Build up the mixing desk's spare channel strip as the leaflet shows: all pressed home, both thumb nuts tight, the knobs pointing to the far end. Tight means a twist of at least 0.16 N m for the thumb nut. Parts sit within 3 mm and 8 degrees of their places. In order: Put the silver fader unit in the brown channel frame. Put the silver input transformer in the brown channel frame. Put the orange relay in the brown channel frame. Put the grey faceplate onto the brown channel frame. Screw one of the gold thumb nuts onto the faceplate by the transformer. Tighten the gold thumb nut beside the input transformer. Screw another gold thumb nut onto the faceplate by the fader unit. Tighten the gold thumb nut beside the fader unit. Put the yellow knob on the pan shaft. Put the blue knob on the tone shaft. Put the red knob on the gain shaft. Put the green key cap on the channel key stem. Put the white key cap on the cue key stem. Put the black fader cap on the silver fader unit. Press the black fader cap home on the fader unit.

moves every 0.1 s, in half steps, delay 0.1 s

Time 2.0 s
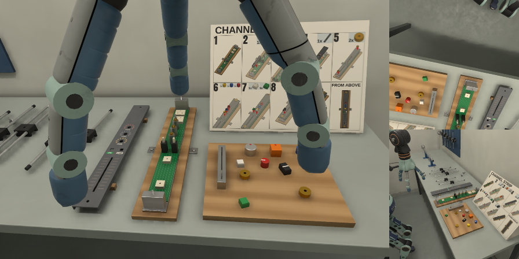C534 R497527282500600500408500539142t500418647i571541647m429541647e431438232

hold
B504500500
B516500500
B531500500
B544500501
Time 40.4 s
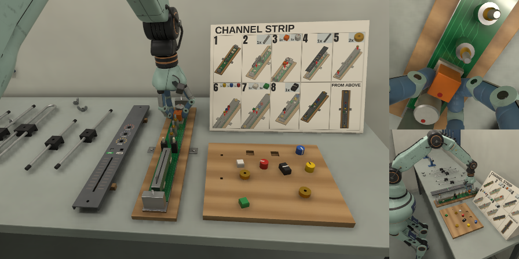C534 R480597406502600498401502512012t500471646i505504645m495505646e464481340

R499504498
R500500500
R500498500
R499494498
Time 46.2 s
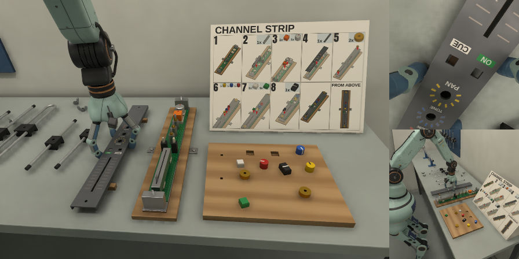C534 R443603380500600500401500510082t500461648i546528647m454528647e447467332

Rt500516498i500497500
Rt500513498i499494500m501495500
Rm501493500
R500502500t500511498
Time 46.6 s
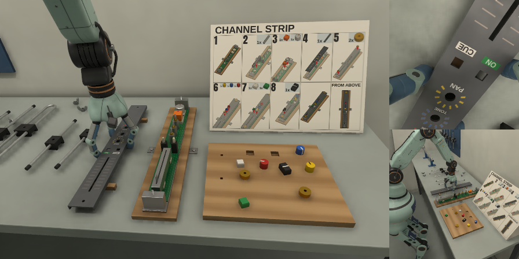C534 R443603380500600500401500510081t500466650i546531647m454531647e447467332

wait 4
R500498500
R499494498
R499490498
R500484500
R501484502
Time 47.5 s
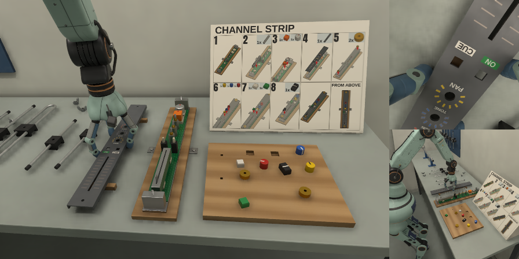C534 R443601380500600500401500510081t500466650i546531647m454531647e447466331

R502486499
R502490499
R500492500
hold
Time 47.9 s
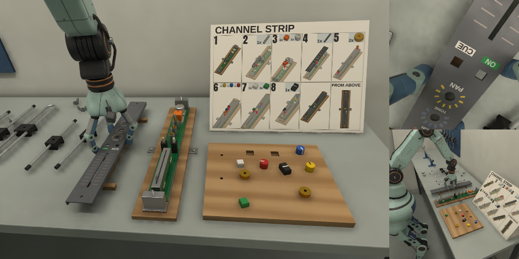C534 R443599380500600500401500510081t500466650i546531647m454531647e447465330

hold
hold
R500488500
R500476500
R500462500
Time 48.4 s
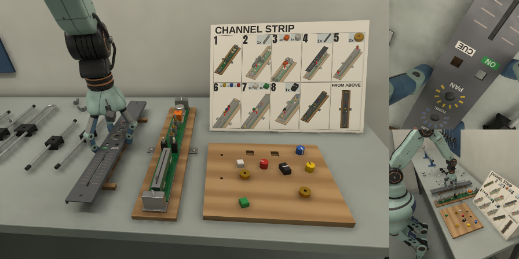C534 R443597380500600500401500510081t500466650i546531647m454531647e447463328

R500454500499500498500
R506450499
R517456497
R535472497499500498500
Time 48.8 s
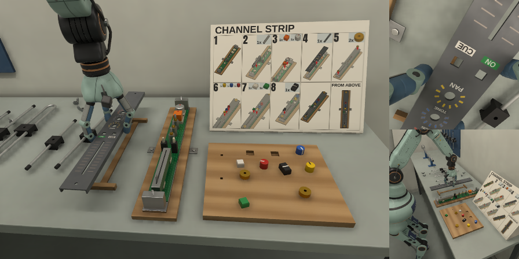C534 R444587380501600500401501510081t500466650i546531647m454531647e448458322

R546488497
R550496495
R553498493
R553498493501500497500
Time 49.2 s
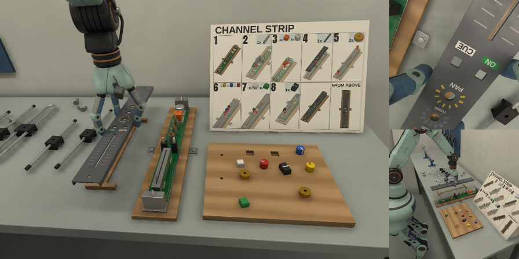C534 R454585379501600500401501510081t500466650i546531647m454531647e452457321

R552500494
R553500493
R553498493
R552496494
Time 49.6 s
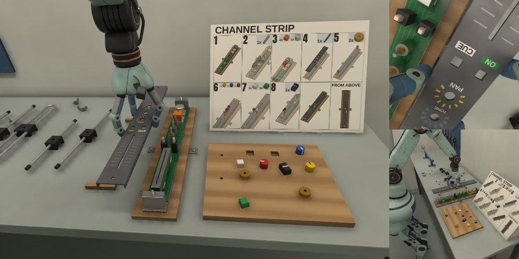C534 R465585377502600500401502510081t500466650i546531647m454531647e457457320

R550498495
R550500495
R548502496
R535512497
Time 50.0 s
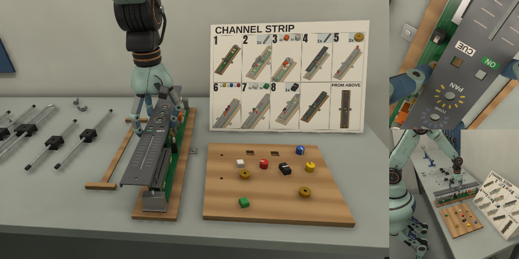C534 R475585377502600500401502510081t500466650i546531647m454531647e460458319

R517524497
R504524500
R500516500
R500508500
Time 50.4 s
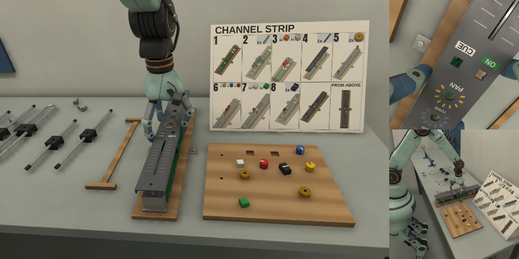C534 R480589376502600500401502510081t500466650i546531647m454531647e463460322

hold
hold
hold
R500502500
R500504500
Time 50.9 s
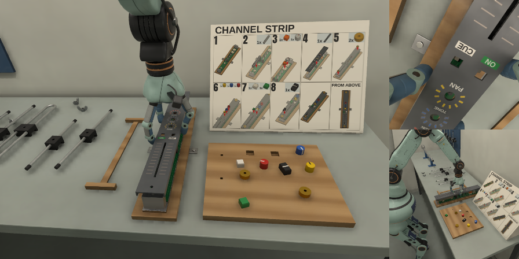C534 R480590376502600500401502510081t500466650i546531647m454531647e463461322

R500506500
R500506500
R498504501
R498504501
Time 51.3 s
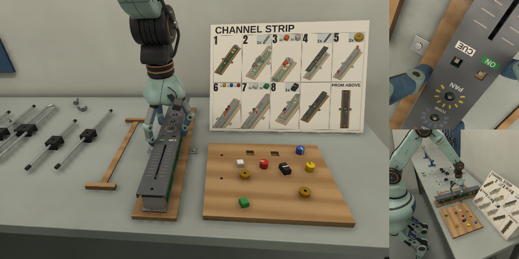C534 R480591376502600500401502510081t500466650i546531647m454531647e464461323

R498506501
R500506500
hold
hold
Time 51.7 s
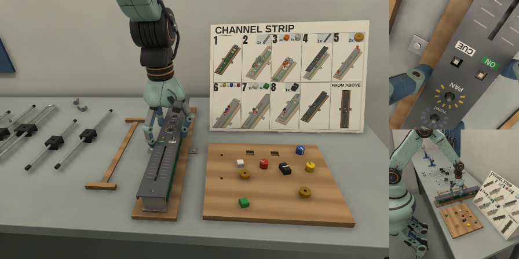C534 R480593376502600500401502510081t500466650i546531647m454531647e464462324

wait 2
R500502500
R498504501
R500506500
R500506500
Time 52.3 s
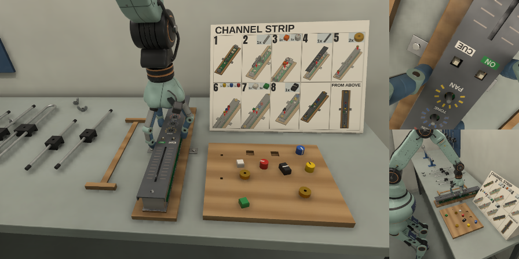C534 R479594376502600500401502510081t500466650i546531647m454531647e464463324

R500506500
R500504500
R500504500
R500506500
R500506500
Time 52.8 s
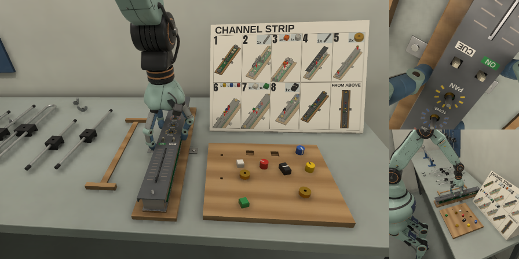C534 R479595376502600500401502510081t500466650i546531646m454531646e464463325

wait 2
R500506500t500506499i499497500m500497500
Rt500500499i500500501m500500501
Rt500498500i502501500m498501500
Rt500496500i504502500m496502500
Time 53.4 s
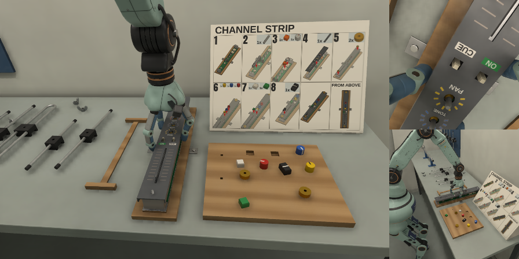C534 R479595376502600500401502510082t500465650i546532647m453532647e464464325

Rt500486498i510504499m490504499
Rt500469497i520508500m480508500
Rt500463497i519507501m482507501
Rt500474498i514505500m486505500
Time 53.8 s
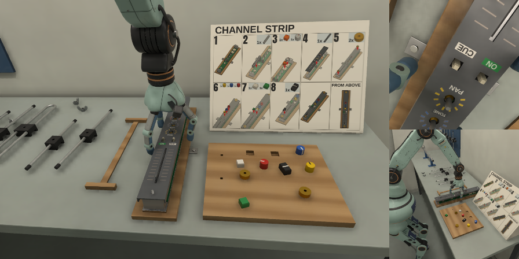C534 R479595376502600500401502510129t500435648i565539647m435540647e464464325

Rt500487499
Rt500495500
Rt500498500i499499500m501499500
Rt500501500i497498500m504498500
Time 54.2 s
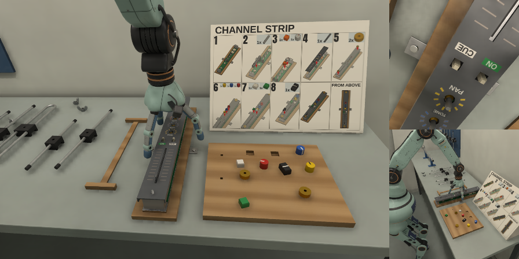C534 R479595376502600500401502510142t500422647i570541647m429541647e464464325

Ri496497500m504497500
hold
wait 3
R502484499
R502466499499500503500
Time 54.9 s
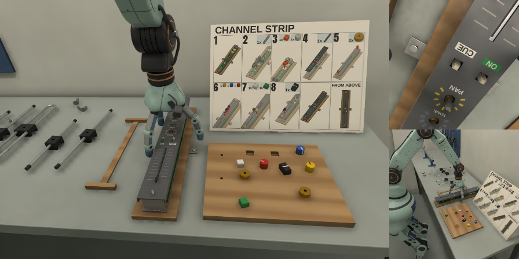C534 R479595376502600500401502510137t500423647i566538647m434538647e464463325

R500460500500500504500
R500464500
R500478500
hold
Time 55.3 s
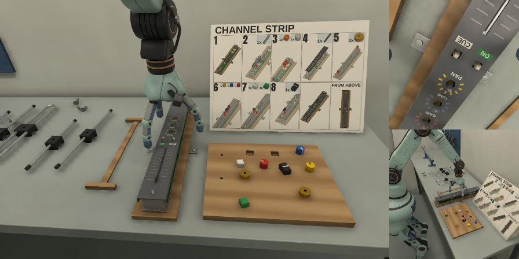C534 R480587376500600500401500510137t500423647i566538647m434538647e463459321

hold
hold
R513496490500496500500t500510500i490495500m510495500
R529492479500490500500
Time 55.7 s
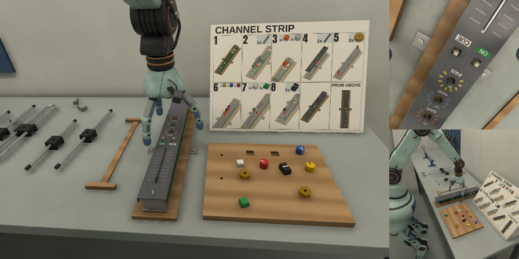C534 R481587376500600500400500509132t500426647i564537647m436537647e464459320

R544492468500484500500t500509499i491495499m509495499
R556494461500480500500t500506499i491495499m509495499
R562500456500478500500t500505500i491494500m510494500
R565504452500476500500t500505500i490494500m511494500
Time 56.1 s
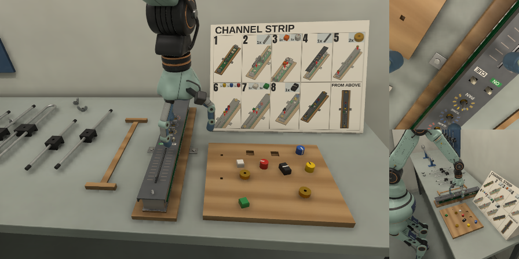C534 R492586368500600500400500495105t500437646i551530646m449530646e468457316

R564506450500476500500t500507500i489494500m511494500
R562506451500478500500t500508500i490494500m510494500
R563508453499478498500t500509500i490494500m510494500
R561508454499478498500t500509500i490494500m510494500
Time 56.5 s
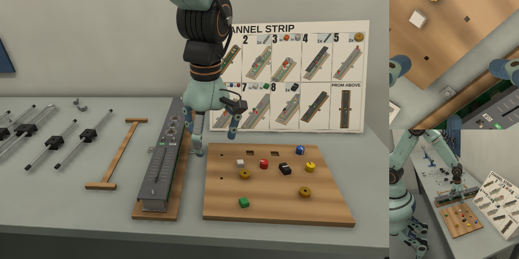C534 R504587358499600501402500480083t500445646i540523647m460523647e473457313

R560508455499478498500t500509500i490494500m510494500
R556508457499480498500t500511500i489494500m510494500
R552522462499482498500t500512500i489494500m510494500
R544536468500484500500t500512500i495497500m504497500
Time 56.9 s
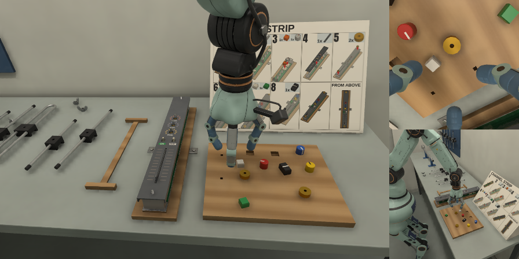C534 R518590348500600500407500463052t500459647i527515647m473516647e481458310

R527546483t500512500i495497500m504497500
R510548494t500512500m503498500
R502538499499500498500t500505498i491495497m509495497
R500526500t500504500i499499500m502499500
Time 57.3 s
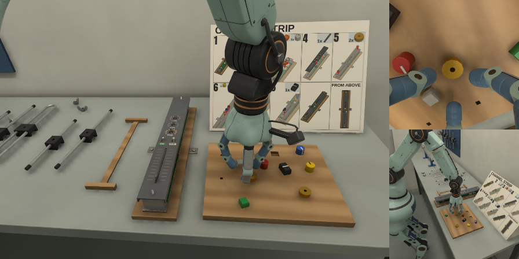C534 R522599346500600500409500459034t500473646i521512646m479512646e487464313

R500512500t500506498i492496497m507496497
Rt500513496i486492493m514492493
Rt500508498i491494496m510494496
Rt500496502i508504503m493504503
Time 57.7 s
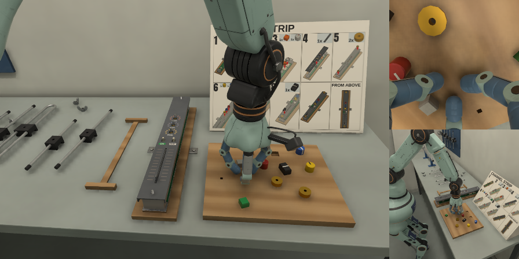C534 R522601346500600500409500460013t500482643i511506642m489506642e488465314

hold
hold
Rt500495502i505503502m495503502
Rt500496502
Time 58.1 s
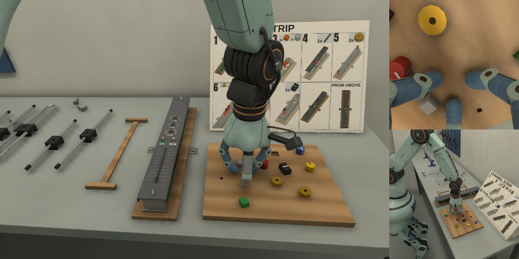C534 R522600346500600500409500460031t500476646i520511646m480512646e488465314

Rt500496502i504502502m497502502
Rt500494501i505503501m495503501
R500496500t500494501i505503501m495503501
R500486500i505503501m495503501
R504472500500502500500t500501500i501501500m499501500
R511462499500504500500i499500500m501499500
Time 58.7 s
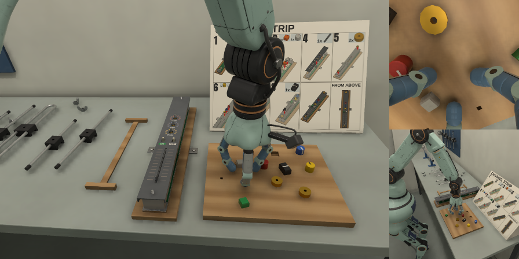C534 R522598346500600500408500460042t500470647i525514647m475514647e486463312

R525470491500508500500
R537486484500510500500t500501500i498499500
R543496483500510500500
R543498483500508500500
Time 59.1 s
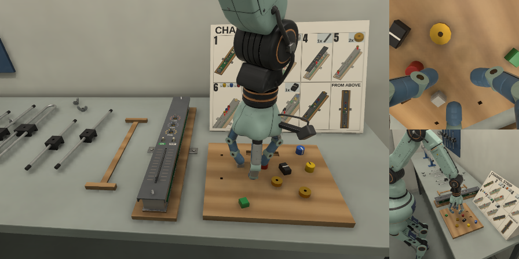C534 R528593343500600500406500465038t500473647i523514647m476513647e488461309

R542500481500508500500
R539504480500510500500
R527514487
R515524494500504500500
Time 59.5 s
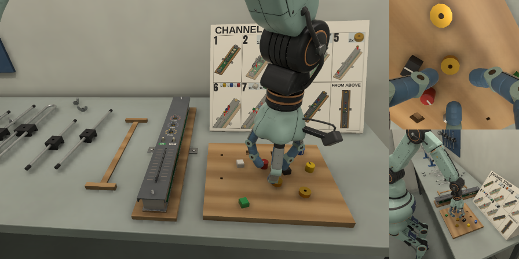C534 R537594340500600501404500471038t500473647i523513647m477513647e493464308

R506522499
R502516499
R500510500
hold
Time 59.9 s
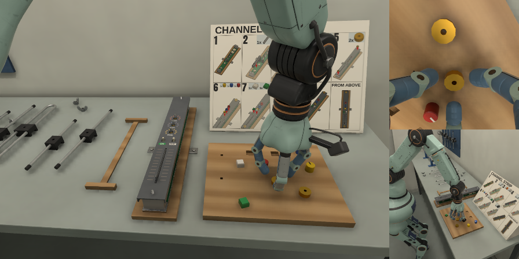C534 R538598339500600500404500473038t500473647i523513647m477513647e495466309

hold
hold
R500504500
R500508500
R500508500
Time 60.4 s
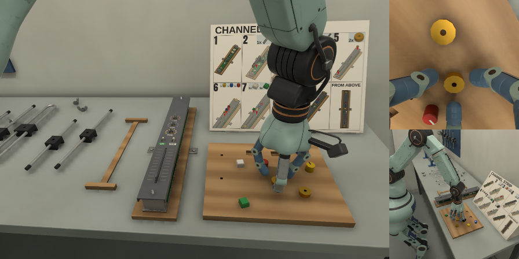C534 R538598339500600501404500472038t500473647i523513647m477513647e495466309

R498506501
R498504501
R500502500
hold
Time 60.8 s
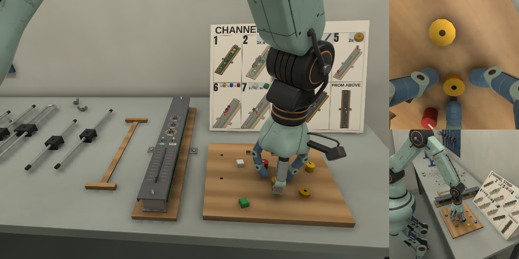C534 R538600339500600501404500472038t500473647i523513647m477513647e495467310

hold
R499502498
R499504498
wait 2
Rt500506500i495497500m505497500
hold
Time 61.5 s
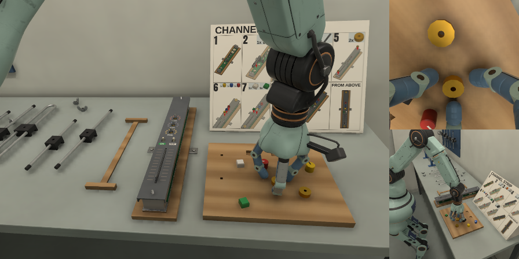C534 R538600339500600500404500472037t500473647i522513647m477513647e496467310

Rt500506500m505497500
Rt500506500i495497500m505497500
Rt500506500i495497500m505497500
Rt500506500i495497500m505497500
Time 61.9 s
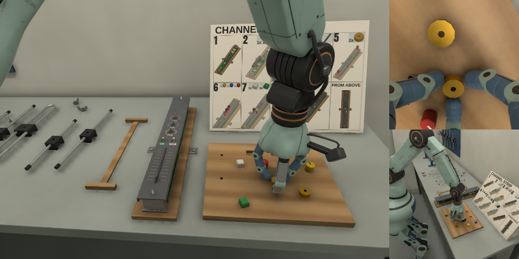C534 R538600339500600501404500472023t500481647i517510647m483510647e496467310

Ri495497499m506497499
Rt500504498i496497498m504498498
Rt500507496i492495495m508496495
Rt500509495i489493494m511494494
hold
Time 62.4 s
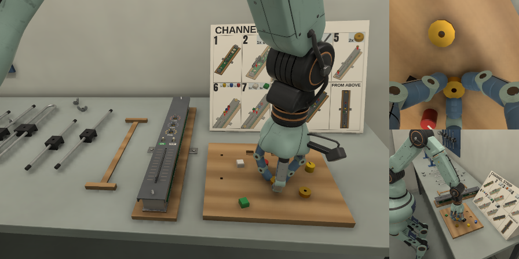C534 R538600339500600501404500472018t500484647i515509647m485509647e496467310

R500500500i490494495m510494495
R501498502
R500494500
R500488500
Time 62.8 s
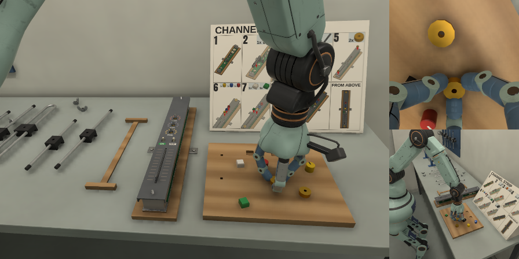C534 R538600339500600501404500472017t500484647i514509647m485509647e495467310

R500486500
R500488500
R502492499
R502494499
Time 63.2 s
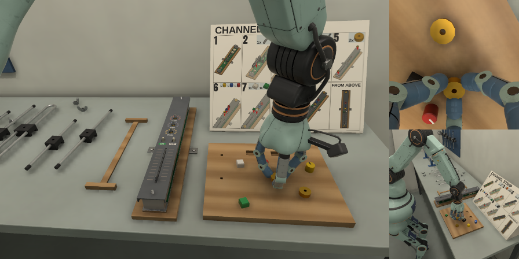C534 R538597339500600501404500472017t500484647i514509647m485509647e494466309

hold
hold
hold
R498484501
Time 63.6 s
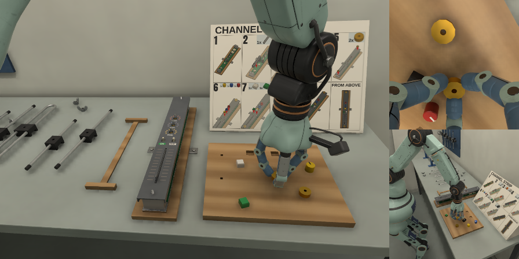C534 R538597339500600501404500472017t500484647i514509647m485509647e494465309

R496466505500502500500
R486452517500506500500
R479450528498508501500
R468466541498506501500
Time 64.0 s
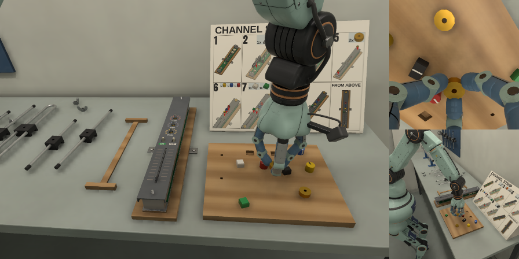C534 R535588342500600500403500476017t500484647i514509647m485509647e489461307

R458484551500504500500
R450494558500504500500
R446494560500504500500
R449494561500506500500
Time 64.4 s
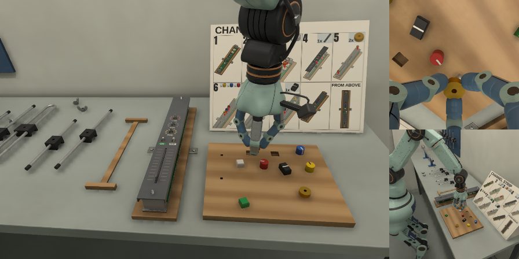C534 R527585353500600500402500479017t500484647i514509647m485509647e485460310

R452496561
R454498560501504502500
R455498559501504502500
R455496559500504500500
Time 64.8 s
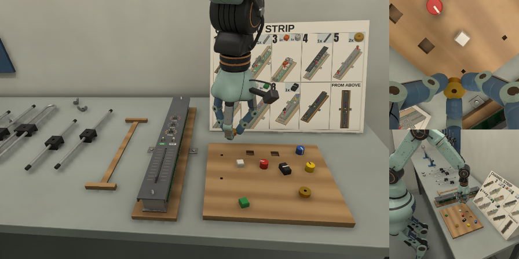C534 R515585367500600500402500483017t500484647i514509647m485509647e479461316

R452494561500506500500m510493495
R449498561
R452500557501504502500
R453498559503504501500
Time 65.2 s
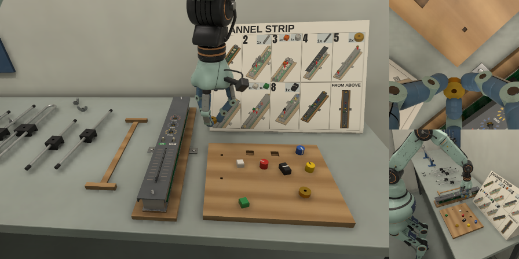C534 R504584380500600499401500486017t500484647i514509647m485508647e474464322

R453498559502504499500
R454498560500504500500
R457498566501504502500
R467500569501504502500
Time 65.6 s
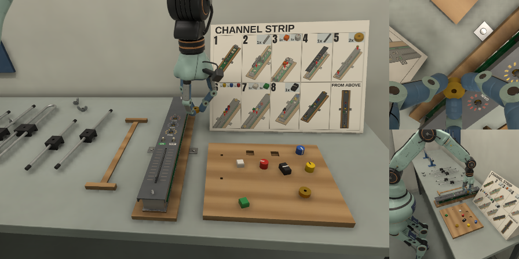C534 R495583392500600500401500489017t500484647i514509647m485508647e471467327

R476500571
R479500574500502500500
R480500575
R482500574502502499500
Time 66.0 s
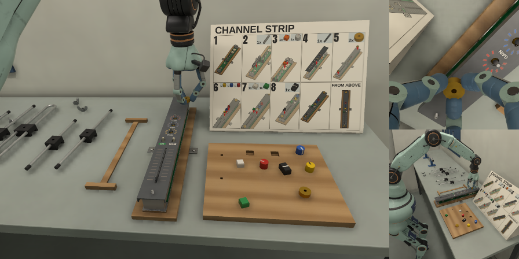C534 R489583409500600499400500491017t500484647i514509647m485508647e468478337

R483500572503504501500
R484504562
R489508545
R494512526
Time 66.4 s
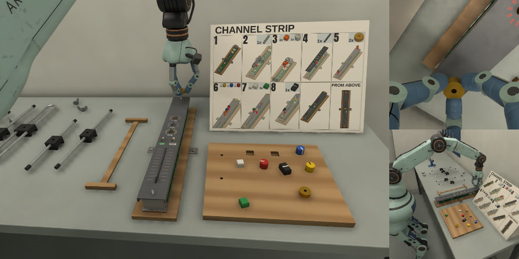C534 R486584422500600500400500493017t500484647i514509647m485508647e466489344

R497516511
R499512503
hold
hold
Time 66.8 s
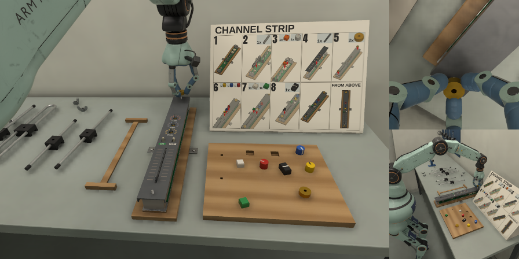C534 R485587424500600500400500493017t500484647i514509647m485508647e466492345

hold
R500500500i489495495
R498502501
R498504501
R500504500
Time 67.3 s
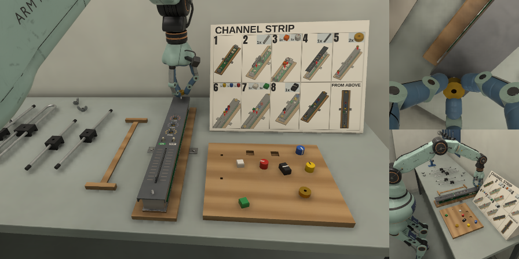C534 R485587424500600500400500493017t500484647i514509647m485508647e466492345

R500504500
R500504500
R500504500
R500504500t500507497i491494495
